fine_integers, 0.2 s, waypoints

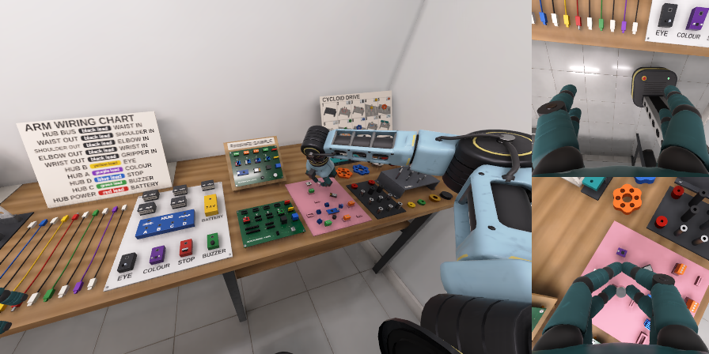R 534 -405 881, 22 -45 -87, -90 -43 -1, 0, tips 19 -4 131, 19 8 131, -19 15 131, -19 -13 131. L 333 359 991, 0 0 -100, 0 -100 0, 112, tips 19 66 131, 19 -66 131, -19 -66 131, -19 66 131. Base. Camera 133 -30 1302, 72 -27 -63, -35 -94 0
53382,-40493,88121,23658,-14974,6427,0,1851,-408,13133,1857,836,13103,-1857,1495,13091,-1857,-1314,13088,33296,35889,99115,-31411,3,37,11170,1857,6610,13104,1857,-6606,13105,-1857,-6606,13105,-1857,6614,13101,0,0,0

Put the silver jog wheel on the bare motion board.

49325,-34747,88768,23631,-14968,6344,0,1852,-37,12975,1857,364,12944,-1857,1000,12926,-1857,-836,12947,33312,35888,99112,-31411,4,15,11170,1857,6610,13104,1857,-6606,13105,-1857,-6606,13105,-1857,6614,13101,-2,-1,1
